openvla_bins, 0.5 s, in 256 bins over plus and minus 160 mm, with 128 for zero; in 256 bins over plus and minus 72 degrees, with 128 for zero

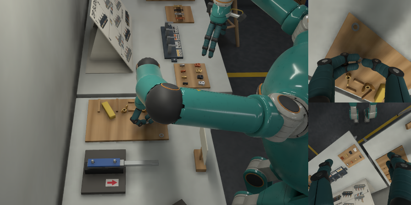R 210 -208 1276, -3 72 69, -47 60 -65, 126, tips 0 -75 146, 12 74 147, -12 74 147. L -25 68 1298, -3 72 69, -81 39 -44, 4, tips 0 13 130, 12 -8 130, -12 -9 131. Camera 971, 3 -72 -69

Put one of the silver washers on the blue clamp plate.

128 128 128 128 128 128 255 128 128 128 128 128 128 128 128 128 127 124 122 128 128 128 0 128 128 128 128 128 128 128 128 128
